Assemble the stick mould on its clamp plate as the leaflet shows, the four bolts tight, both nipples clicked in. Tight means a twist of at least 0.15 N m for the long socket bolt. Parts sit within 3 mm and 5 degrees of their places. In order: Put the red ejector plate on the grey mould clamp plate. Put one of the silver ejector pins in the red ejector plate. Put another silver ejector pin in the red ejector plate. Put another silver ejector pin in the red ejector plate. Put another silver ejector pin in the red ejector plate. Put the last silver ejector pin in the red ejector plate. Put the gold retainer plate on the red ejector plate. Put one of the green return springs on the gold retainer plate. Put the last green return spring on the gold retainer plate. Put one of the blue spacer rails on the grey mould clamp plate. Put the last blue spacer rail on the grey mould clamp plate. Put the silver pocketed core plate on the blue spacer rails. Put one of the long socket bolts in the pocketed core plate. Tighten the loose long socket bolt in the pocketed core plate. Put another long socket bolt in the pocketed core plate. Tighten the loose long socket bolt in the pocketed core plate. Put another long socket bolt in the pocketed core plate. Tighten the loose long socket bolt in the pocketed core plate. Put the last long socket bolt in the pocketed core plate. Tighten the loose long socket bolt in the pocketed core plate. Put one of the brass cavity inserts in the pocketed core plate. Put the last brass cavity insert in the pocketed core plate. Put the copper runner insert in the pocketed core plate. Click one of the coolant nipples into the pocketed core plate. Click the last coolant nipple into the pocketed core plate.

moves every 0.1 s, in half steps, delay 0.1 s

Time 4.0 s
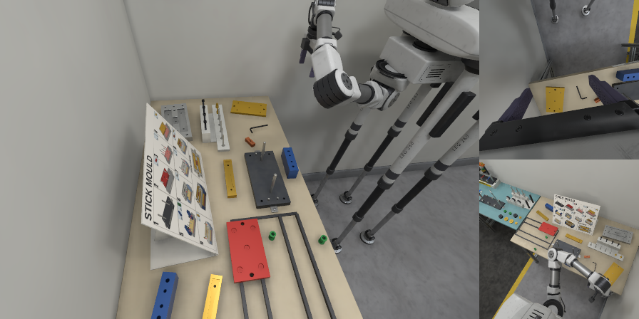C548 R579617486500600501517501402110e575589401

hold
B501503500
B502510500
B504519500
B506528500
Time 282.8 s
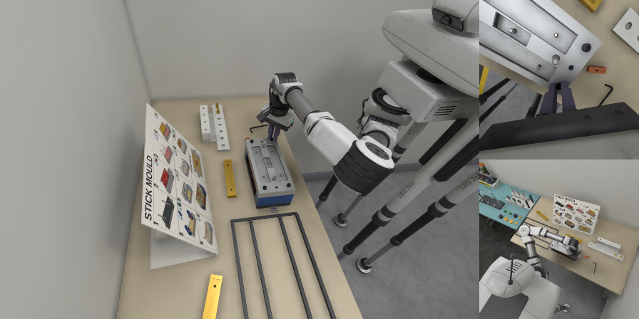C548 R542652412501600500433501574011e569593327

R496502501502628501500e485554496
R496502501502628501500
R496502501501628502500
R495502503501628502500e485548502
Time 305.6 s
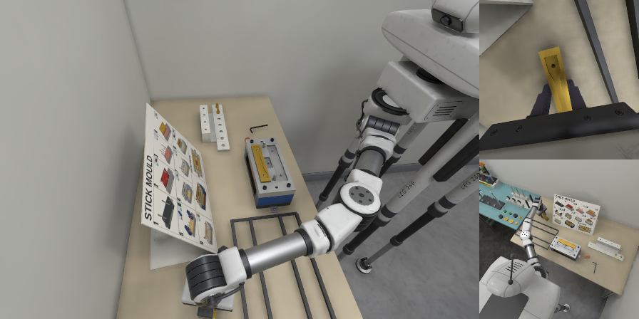C548 R493674280500600500599500487032e575616319

R496430499
R496420499
R498444499
hold
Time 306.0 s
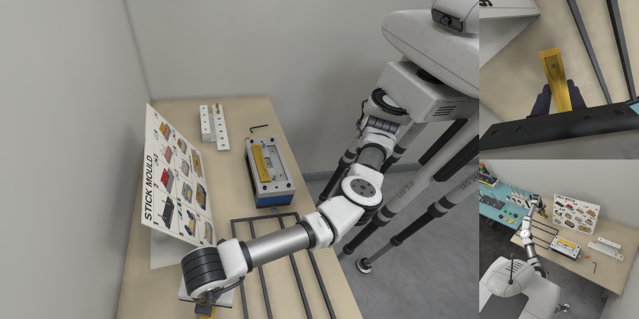C548 R492662280500600501599500488032e573610320

R500496500
hold
hold
hold
R501480502
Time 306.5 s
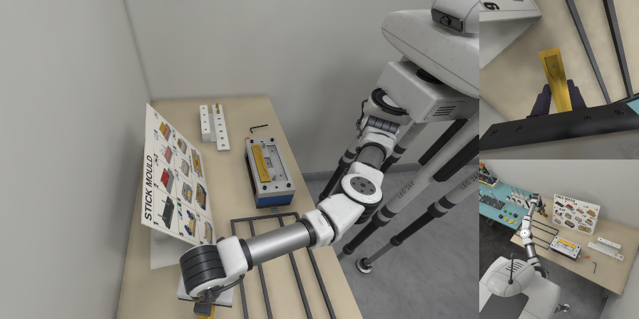C548 R492662280500600501599500487032e573610320

R504462507498498501500
R515440529498496501500
R526430557500494500500
R542438590500492500500
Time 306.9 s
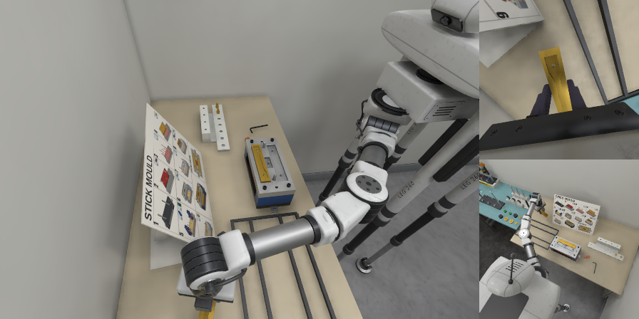C548 R494654284499600500599501489032e579604317

R554452616500492500500
R561468630500492500500
R559476636502490501500
R559482638502490499500
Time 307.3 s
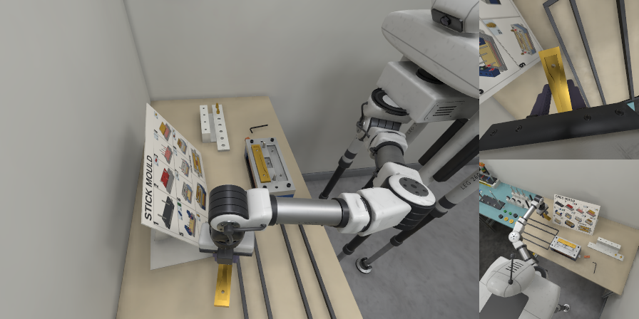C548 R504646306499600499600501495032e596599312

R559484638502490499500
R561482636500492500500
R563482637500492500500
R563482637502492501500
